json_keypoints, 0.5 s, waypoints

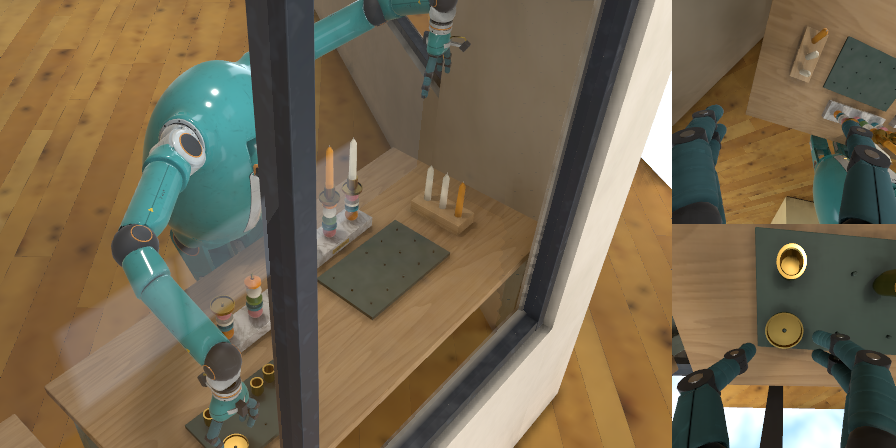R 405 -650 82, 0 0 -100, 21 98 0, 62, tips 0 -40 146, 12 39 147, -12 39 147. L 445 367 395, 0 0 -100, 0 -100 0, 126, tips 0 75 145, 12 -74 147, -12 -74 147. Base. Camera 963 -1331 1432, -32 67 -67, 90 44 1
{"right": {"points": [404.5, -649.6, 202.2, 396.1, -690.0, 82.2, 413.2, -609.6, 82.1], "thumb": [0.0, -40.2, 145.6], "index": [11.5, 39.0, 146.7], "middle": [-11.5, 39.3, 146.6]}, "left": {"points": [444.8, 367.0, 514.6, 444.8, 293.6, 394.7, 444.8, 439.7, 394.4], "thumb": [0.0, 75.1, 145.4], "index": [11.5, -74.1, 146.5], "middle": [-11.5, -74.1, 146.5]}, "base": [0.0, 0.0, 0.000]}

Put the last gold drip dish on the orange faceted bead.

{"right": {"points": [404.2, -649.0, 152.2, 395.8, -689.7, 32.3, 413.0, -608.7, 32.2], "thumb": [0.0, -40.5, 145.7], "index": [11.5, 39.3, 146.7], "middle": [-11.5, 39.7, 146.7]}, "left": {"points": [445.2, 367.1, 514.2, 445.1, 293.7, 394.4, 445.1, 439.8, 394.0]}, "base": [0.1, 0.0, 0.000]}
